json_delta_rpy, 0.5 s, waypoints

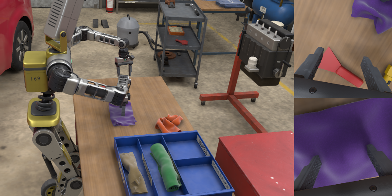R 411 72 20, 0 0 -100, 4 100 0, 84. L 458 294 152, 4 -17 -99, -97 -26 0, 70. Base. Camera 67 -1705 1130, 24 84 -49, 97 -23 7

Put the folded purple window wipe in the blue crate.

{"right": {"position": {"x": -0.2, "y": 0.0, "z": -8.2}}, "base": {"forward": -0.2, "left": 0.0, "turn_left": 0.0}}
